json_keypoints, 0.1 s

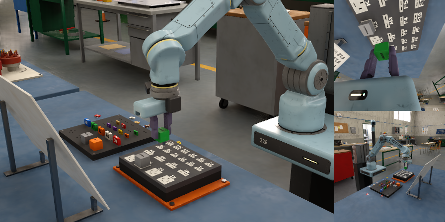R 641 25 135, 0 0 -100, -100 0 0, 27. Base. Camera 1204 792 537, -56 -75 -35, -80 60 -2
{"arm": {"points": [640.9, 24.5, 255.2, 664.3, 24.8, 135.2, 617.5, 24.6, 135.2]}, "base": [0.0, 0.0, 0.000]}

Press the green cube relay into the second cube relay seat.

{"arm": {"points": [664.0, 40.5, 225.1, 675.3, 40.7, 105.3, 655.3, 40.6, 105.0]}, "base": [0.0, 0.2, 0.000]}
